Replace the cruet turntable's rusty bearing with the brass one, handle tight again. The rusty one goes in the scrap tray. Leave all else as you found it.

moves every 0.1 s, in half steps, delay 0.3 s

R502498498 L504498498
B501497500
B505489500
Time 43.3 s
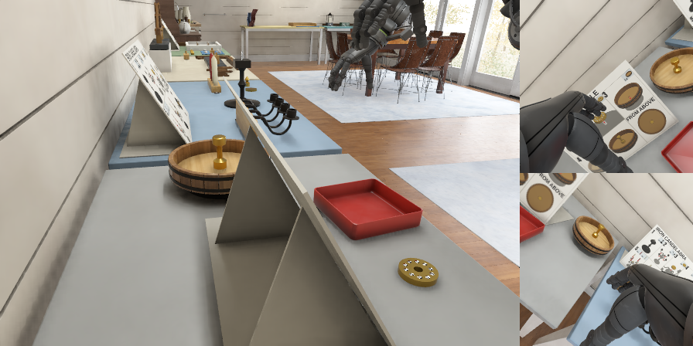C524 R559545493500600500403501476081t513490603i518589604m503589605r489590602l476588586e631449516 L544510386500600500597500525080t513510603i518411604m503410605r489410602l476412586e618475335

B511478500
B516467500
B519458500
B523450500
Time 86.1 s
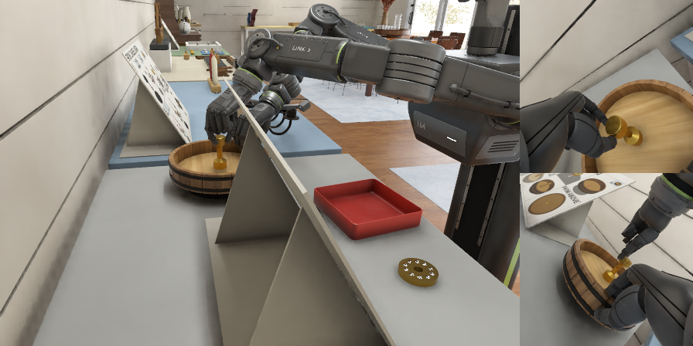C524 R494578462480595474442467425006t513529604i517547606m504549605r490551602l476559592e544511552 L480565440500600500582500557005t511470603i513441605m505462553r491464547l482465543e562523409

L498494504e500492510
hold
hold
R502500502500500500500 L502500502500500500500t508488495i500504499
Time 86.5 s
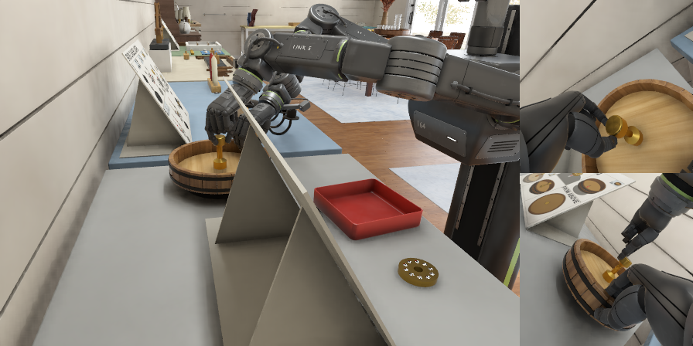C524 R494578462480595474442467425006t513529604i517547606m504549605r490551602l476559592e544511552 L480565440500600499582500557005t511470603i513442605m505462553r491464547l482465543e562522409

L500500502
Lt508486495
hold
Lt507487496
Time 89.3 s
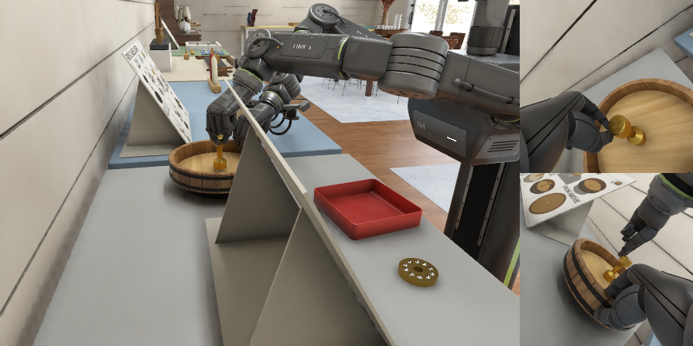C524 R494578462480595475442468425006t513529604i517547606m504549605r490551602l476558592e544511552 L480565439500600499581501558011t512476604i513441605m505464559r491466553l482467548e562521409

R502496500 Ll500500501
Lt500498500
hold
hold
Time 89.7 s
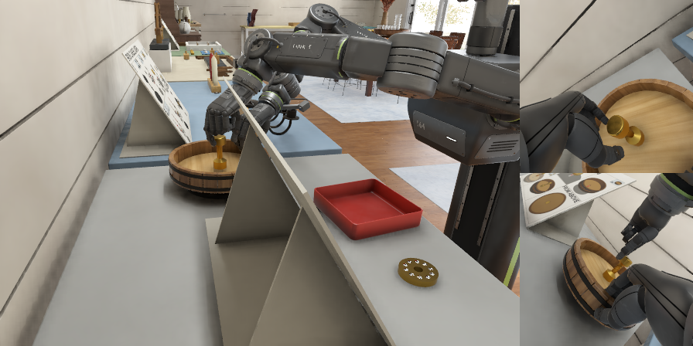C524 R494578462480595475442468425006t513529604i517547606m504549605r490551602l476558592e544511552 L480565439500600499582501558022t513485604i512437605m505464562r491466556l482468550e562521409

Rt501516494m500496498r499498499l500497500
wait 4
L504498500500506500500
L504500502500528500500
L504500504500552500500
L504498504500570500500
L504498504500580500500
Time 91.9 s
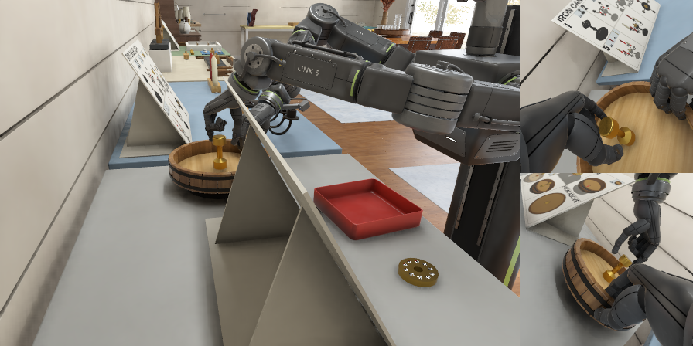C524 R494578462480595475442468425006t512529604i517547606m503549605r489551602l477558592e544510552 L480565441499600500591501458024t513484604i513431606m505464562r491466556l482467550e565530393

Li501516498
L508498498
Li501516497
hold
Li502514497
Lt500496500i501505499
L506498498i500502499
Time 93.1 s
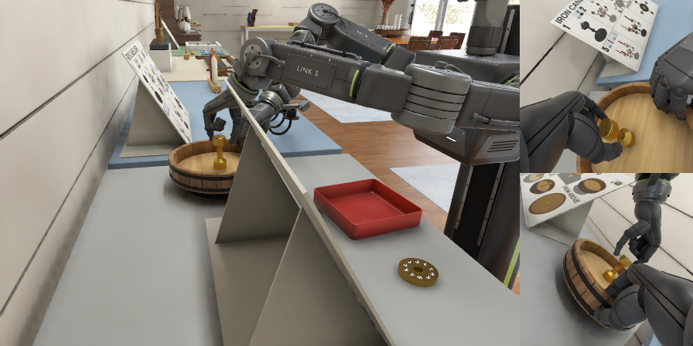C524 R494578462480595475442468425006t512529604i517547606m503549605r489551602l477558592e544510552 L480565441499600500591501458020t513480604i512431605m505464562r491466556l482467550e565530393

Li500501500
Lt500497500
Lt500497500i500501500
hold
Lt500498500
Lt500498500
Lt500498500
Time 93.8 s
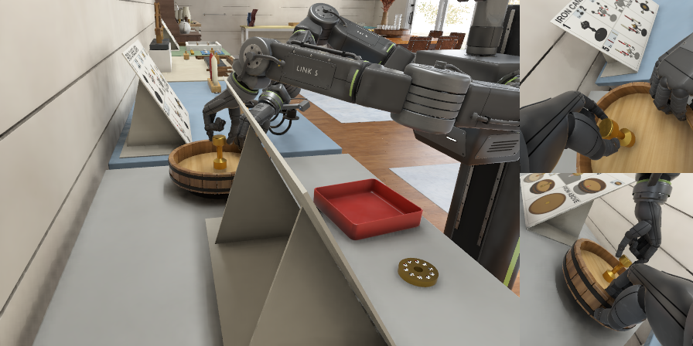C524 R494578462480595475442468425006t512529604i517547606m503549605r489551602l477558592e544510552 L480565441499600500591501458013t513474604i512431605m505464562r491466556l482467550e565530393

Lt500498500
Lt500498500
Lt500497500
hold
Lt500498499i500504500
Rt500516494i500489496m500497499r501499500l499498499 Lt501494497i501509499m500500498r500500498l500499498
Lt501496498i501507499m500500497l501500498
Lt501495499i501507500r500500497l501500498
Lt500495499m500500497l500500498
Li500507500r500500498l500500498
Lt500494498i500508499m500500497r500500498l500500498
Lr500500498
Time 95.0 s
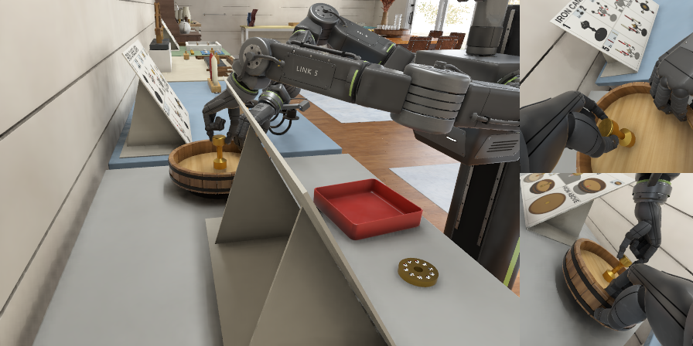C524 R494578462480595475442468425006t512529604i518547606m503549605r489551602l476558591e544510552 L480565441499600500591501458010t513471604i513433606m506464559r491466553l483467547e565530393

Lt501493498i501509499m500500497r500500498l500499498
Lr500499498
Lr500499498
Lm500499499r500499498l500499499
Lt501492498i501510499m500499499l500499499
Lm500499499l500499499
Lr500499499
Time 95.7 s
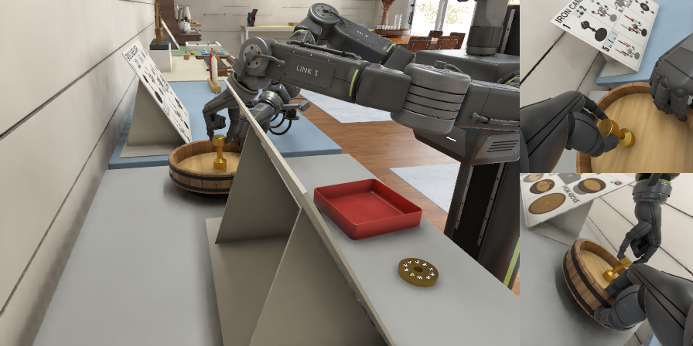C524 R494578462480595475442468425006t512529604i518547606m503549605r489551602l476558591e544510552 L480565441499600500591501458010t513470604i513433605m506463554r491465548l482465543e565530393

Lt501491497i501511499
Lr500499499
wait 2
L502498498500494500500t501490496i501512498
L502498498500472500500
L502498498500448500500i501513498
L502498498500428500500
L502498496500420500500t502488496i500514498
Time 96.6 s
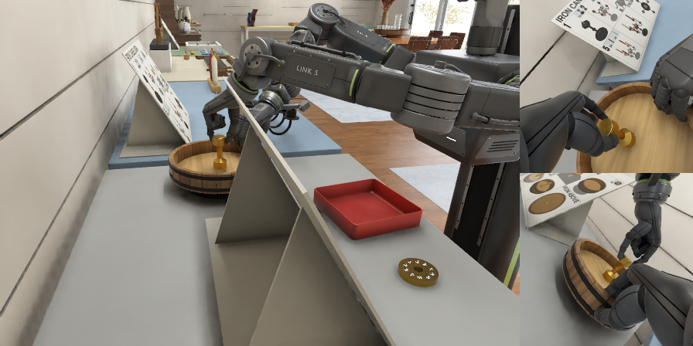C524 R494578462480595475442468425006t512529604i518547606m503549605r489551602l476558591e544510552 L480565441499600500593501462010t513470604i513433605m506462553r492464547l482465543e565530393

L504498496500418502500t503487496i500515498
L504498496500418502500t504488496i500513498
L504496498498418502500t503490497i500511499
L502498500498418500500t503489496i501512498
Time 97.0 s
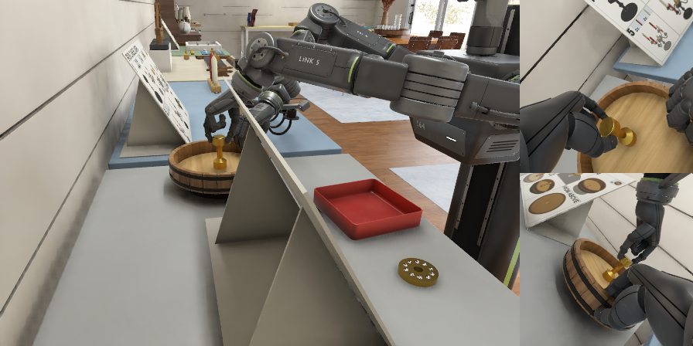C524 R494578462480595475442468425006t512529604i518547606m503549605r489552602l476558591e544510552 L480565441500600500600500503009t512470604i513434605m506462553r492464547l482465543e565526396

L502498500498424500500t503487495i501512498
L502498502500446500500i501509498
L500496500t504484495i501509499
hold
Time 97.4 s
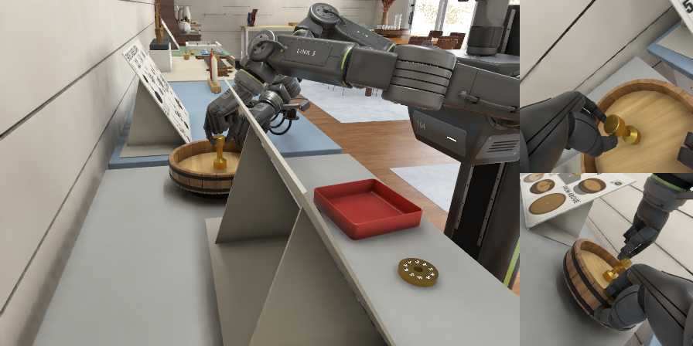C524 R494578462480595475442468425006t512529604i518547606m503549605r489551602l476558591e544510552 L480565440500600500588500547006t512469603i513439605m506462553r492464547l482465543e562524405

Lt505484495i501507499
L500498502t506485494
L502500500500500500500
L502498500
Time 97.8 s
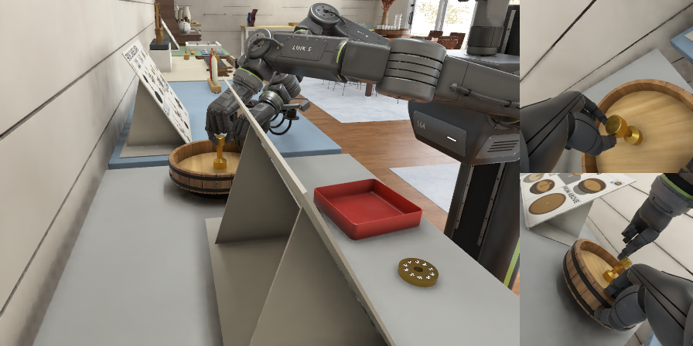C524 R494578462480595475442468425006t512529604i518547606m503549605r489551602l476558591e544511552 L480565440500600499582500558004t510468604i513441605m506462553r492464547l482465543e562523409

hold
L500496500t506486495e500494506
L498494500
hold
L500494502e502490508
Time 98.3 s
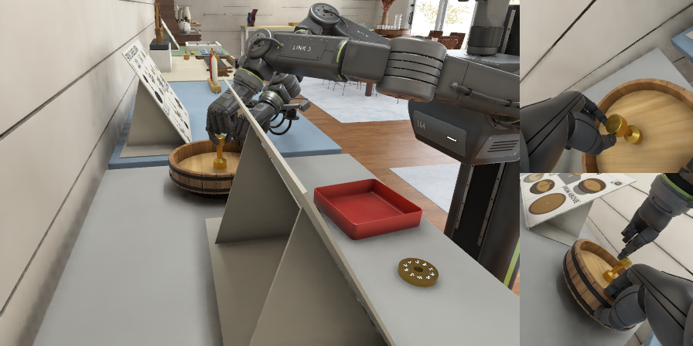C524 R494578462480595475442468425006t512529604i518547606m503549605r489551602l476558591e544511552 L480565440500600499581501558003t511467603i513441605m506462553r492464547l482465543e562522409

L500494502t507485494
hold
R502498500500500500500 L502498500500500500500
Rt501516494m500496498r500498499l499498500
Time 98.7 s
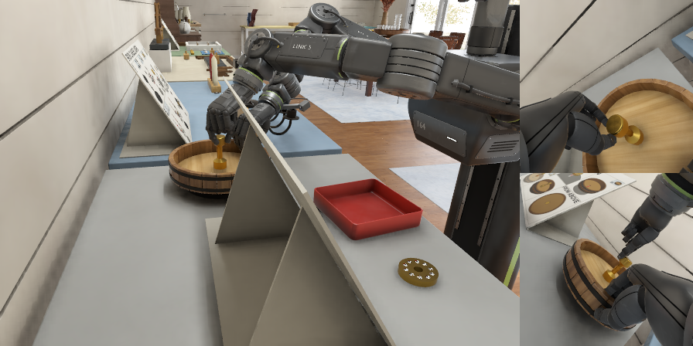C524 R494578462480595475442468425006t512529604i518547606m503549605r489551602l476558591e544510552 L480564440500600499581500558002t511467604i513442605m506462553r492464547l482465543e562521409

L500498502
Lt506486494
hold
hold
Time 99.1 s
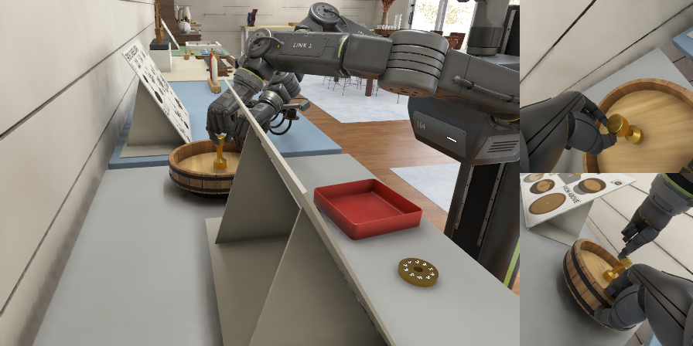C524 R494578462480595475442468425006t512529604i518547606m503549605r489551602l476558591e544510551 L481564439500600499581501558002t512467604i513442605m506462553r492464547l482465543e562520409

Lt506487495
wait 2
L498498502t502489495i501507498
L500498502
L502500502
Lt504486496i502509498
hold
L502498502
Lt504490497i501509498
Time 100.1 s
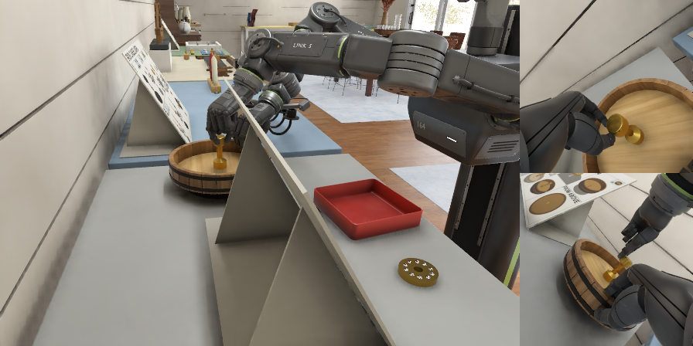C524 R494578461481595475442468425006t513529604i518547606m503549605r489551602l476558591e544510551 L480565439500600499581501559000t510464602i513444604m506462553r492464547l482465543e562520409

L502500504
Lt503494498i501509498
Lt503493498
hold
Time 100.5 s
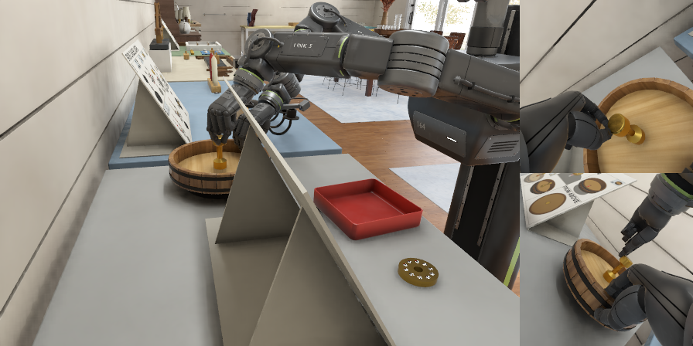C524 R494578461481595475442468425006t513529604i518547606m503549605r489551602l476558591e544510551 L481565439500600499581501559000t510456601i513447604m506462553r492464547l482465543e563520409

Li502509497
Lt504493497i502510497
L502498500500500500500t503496498i501508498
Lt502509502i500501500m500500502r500501503l501501503
L502498502t502523503i499493501m500500505r500502507l501503504
Lt502527503i500490501m500501505r500501505l500501504
Lt502525501i499490501l500501502
Lt501513500i500495500m500500504r500500502l500500501
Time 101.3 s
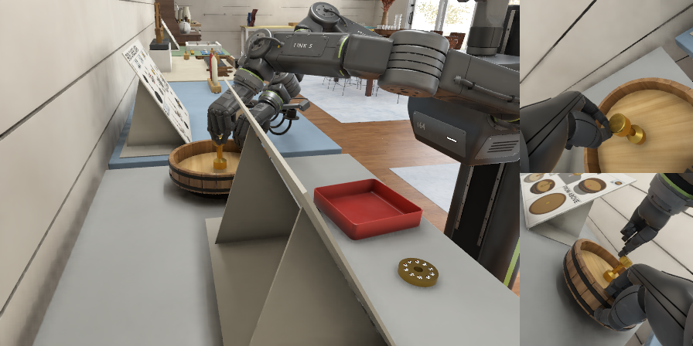C524 R494578461481595475442468425006t513529604i518547606m503549605r489551602l476558591e544510551 L480565439500600499581501559000t511464603i513446604m506462555r492465550l482466545e563520409

Lt500504500i500499500m500500504l500500501
Lt500499500l500500501
Lr500500501l500500501
Ll500500502
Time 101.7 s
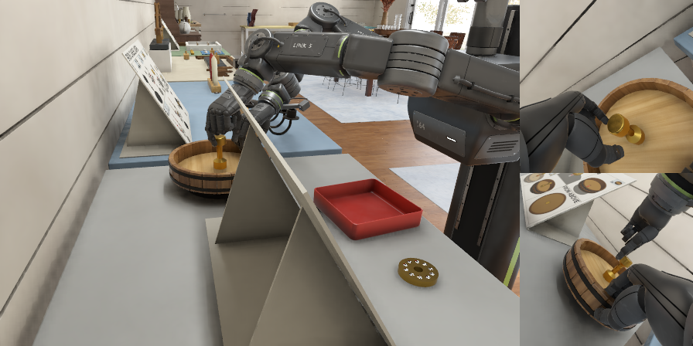C524 R494578462481595475442468425006t513529604i518547606m503549605r489551602l476558591e544510551 L480565439500600499581501559024t513486604i513437605m506463561r492466554l482467548e563520409

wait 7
L504500500500514500500
L504500502500538500500
L504500504500562500500
L504498506500576500500
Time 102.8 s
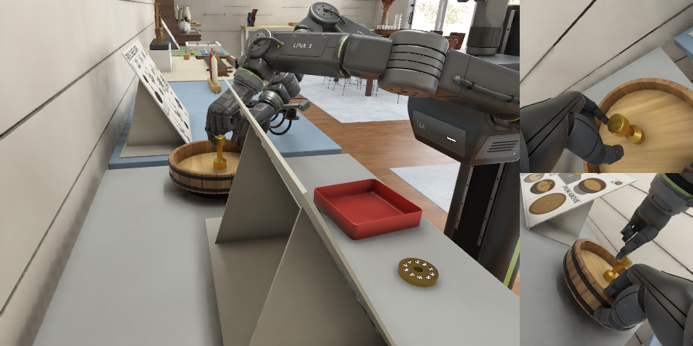C524 R494578462481595475442468425006t513529604i518547606m503549605r489551602l476558591e544510551 L481565439500600499582501558022t513485604i513437605m506463562r492466555l482467550e563520408

L506498504500580500500
Rr500499500l500498500 L506498504502582502500
L506498506502582502500
L506498506502582502500i502505500
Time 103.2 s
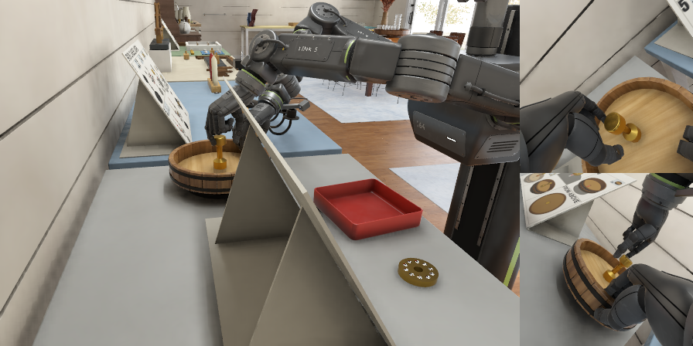C524 R494578461481595475442468425006t512529604i518547606m503549605r489551602l476558591e544510551 L481565440500600498597500523023t513485604i512435605m506463562r492466555l482467550e565522400

L506498506502582500500i502508500
L502498500500476500500i503511500
Li504514499
R502498502 Li504515499
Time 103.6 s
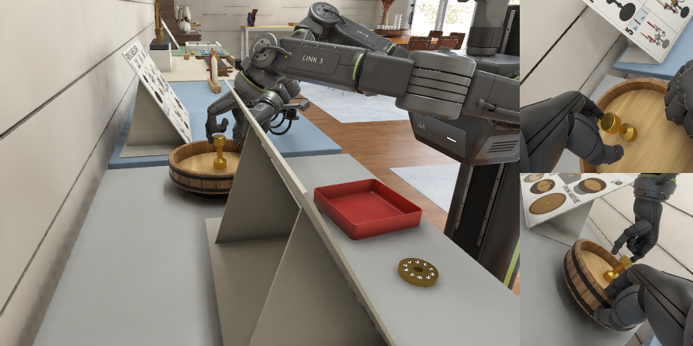C524 R494578461481595475442468425006t513529604i518547606m503548605r489551602l477558592e544510551 L481565440499600499598501478026t513485604i510428605m506463562r492466555l482467550e566527392

Li502516498
Li501516498
L508498500500496500500t500510500i500505499
L508498500500494500500i500504500
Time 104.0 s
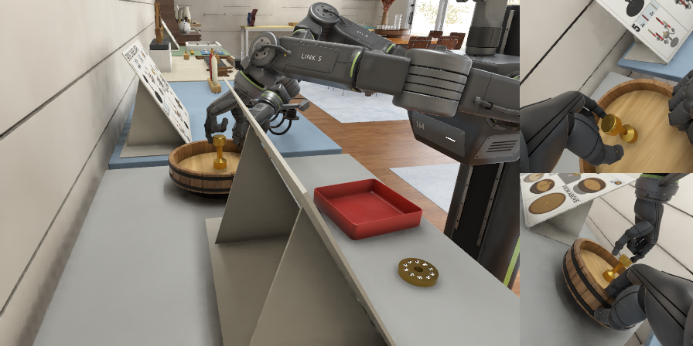C524 R494578462481595475442468425006t512529604i518547606m503549605r489551602l477558592e544510551 L480565440499600499600501498025t513485604i514431606m506463562r492466555l482467550e566525395

L508498500500490500500i500504500
L506498500500488500500i500504500
L504498500500488500500i499504500
L504498498500488500500
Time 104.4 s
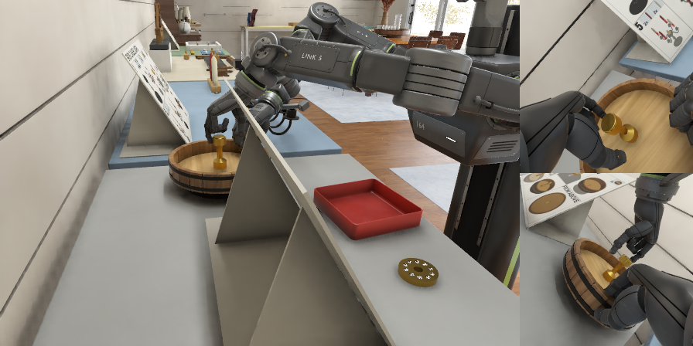C524 R494578462480595475442468425006t512529604i518547606m503549605r489551602l477558592e544510551 L481565440499600499600501501035t513493604i514429606m506463562r492466555l482467550e566525395

L504498498500488500500
L504498498500488500500i500503500
L502498498500488500500
L502500498500490500500i500502500
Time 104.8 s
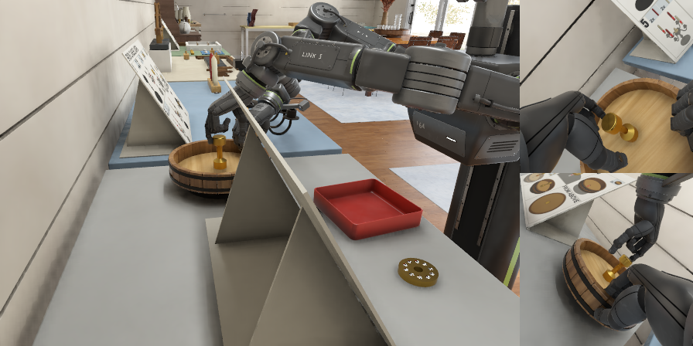C524 R494578462480595475442468425006t512529604i518547606m503549605r489551602l477558592e544510551 L481565440499600499600501508036t513495604i513429605m506463562r492466555l482467550e565524396

L502500500
Li499500500
Li500499500
hold
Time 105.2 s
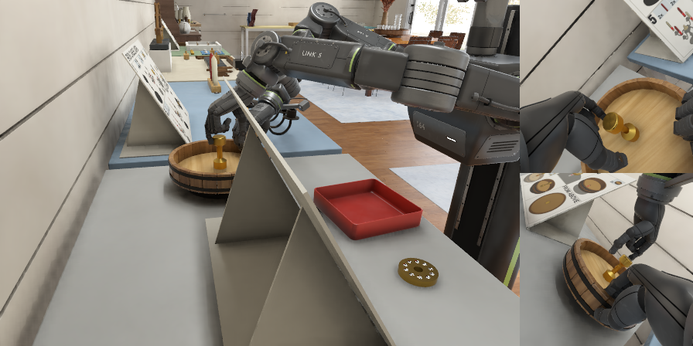C524 R494578462480595475442468425006t512529604i518547606m503549605r489551602l477558592e544510551 L481565440499600499599501513035t513495604i513430605m506463562r492466555l482467550e565524397

Li501498500
Li500498500
Li500498500
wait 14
L502496500
hold
hold
hold
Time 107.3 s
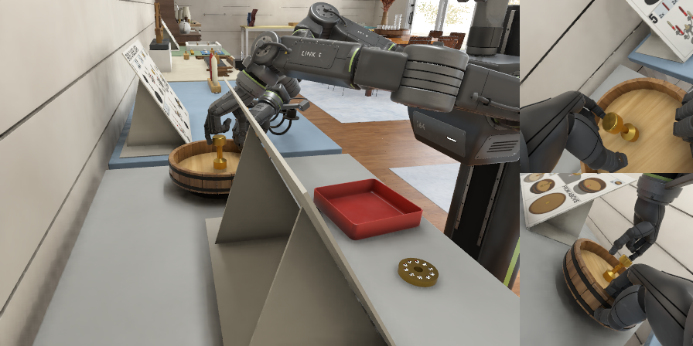C524 R494578462480595475442468425006t513529604i518547606m503549605r489551602l477558592e544510551 L481565440499600499599501513037t513495604i513427605m506463562r492466555l482467550e565524397

hold
L502498500500510500500
L504498502500530500500
L504498502500546500500
L504498502500556500500
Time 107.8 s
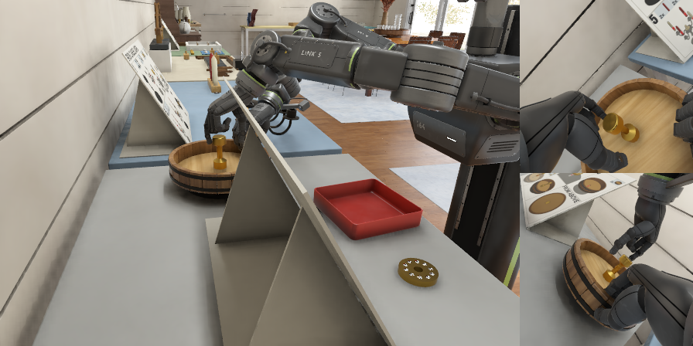C524 R494578462480595475442468425006t513529604i518547606m503549605r489551602l477558592e544510551 L481565440499600499599501512037t513495604i513427605m506463562r492466555l482467550e565524397

L504498500500560500500
L504498502502562502500
L504498502502552502500
hold
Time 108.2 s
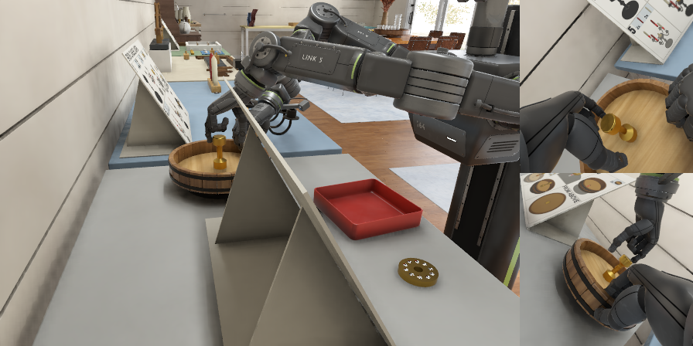C524 R494578462480595475442468425006t513529604i518547606m503549605r489551602l477558592e544510551 L481565440500600498598500480038t513495604i512426605m506463562r492466555l482467550e566527393

L502498502500516500500
Ri499488496r500498499l498498500 Li501502500
hold
L504500500i500502500
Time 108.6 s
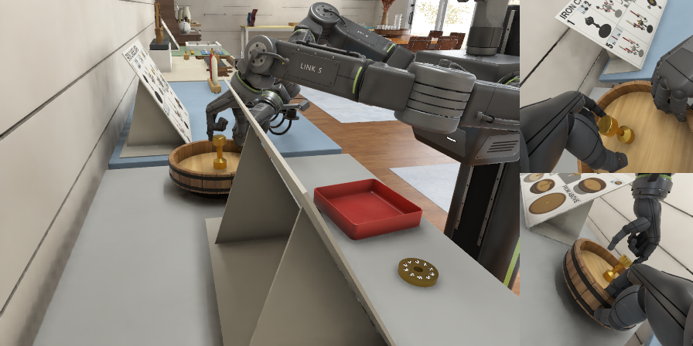C524 R494578462480595475442468425006t513529604i518547606m503549605r489551602l477558592e544510551 L481564440499600499592501462038t513495604i512426605m506463562r492466555l482467550e566530392

Li500502500
hold
Li500502500
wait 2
Ri499488495m501497499l500497500 Lt500495500i500501500
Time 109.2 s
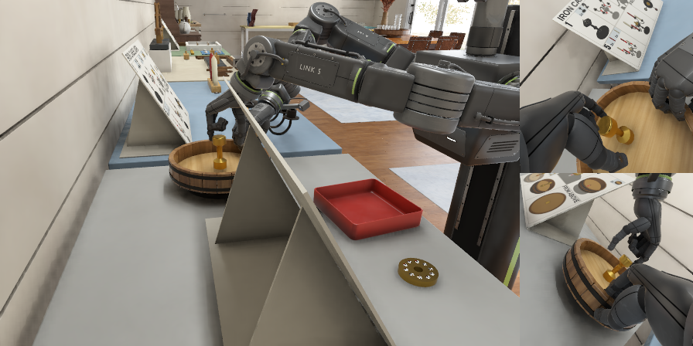C524 R494578462481595475442468425006t512529604i518547606m503548605r489551602l476557592e544510551 L481565440499600499592501461036t513494604i513426605m506463562r492466555l482467550e566530392

hold
Lt500495500
Lt500496500i500501500
Lt500496500
hold
Lt500497500
Lt500497500
Lt499497500
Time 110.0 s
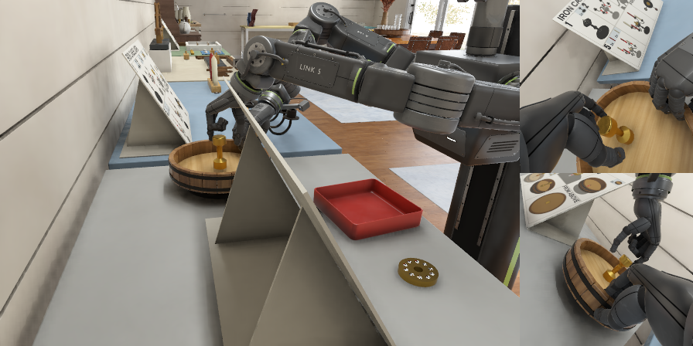C524 R494578462480595475442468425006t512529604i518547606m504548605r489551602l476557592e544510551 L481565440499600499592501461029t513486604i513426605m506463562r492466555l482467550e566530392

Lt499497500
Lt500497500
Lt500497500
Lt500497500
Lt500497500
Lt500497500
Lt500497500
hold
Lt500497500
